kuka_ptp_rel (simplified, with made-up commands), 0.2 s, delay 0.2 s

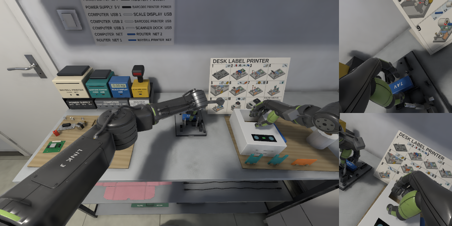R joints 61 85 -67 112 73 -33 31, 498 -354 969, 23 25 -94, 96 9 25, 30, tips 15 24 124, 21 69 126, 4 69 125, -12 70 122, -28 72 109. L joints 78 -12 -91 46 41 -68 73, 625 -107 869, 5 3 -100, -100 -8 -6, 36, tips 15 -22 124, 24 -72 125, 6 -72 125, -10 -41 64, -22 -40 58. Torso joints 406. Base. Head 0 44. Camera 105 -4 1379, 72 0 -69, 0 -100 0

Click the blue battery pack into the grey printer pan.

R: GRIP(29.7)
L: GRIP(34.3)
L: SET_thumb({thumb_x -0.1, thumb_y -1.4, thumb_z 0.0})
L: SET_index({index_x 0.0, index_y 1.0, index_z 0.0})
L: SET_middle({middle_x 0.0, middle_y 2.2, middle_z 0.0})
L: SET_little({little_x 0.2, little_y 0.5, little_z 1.1})
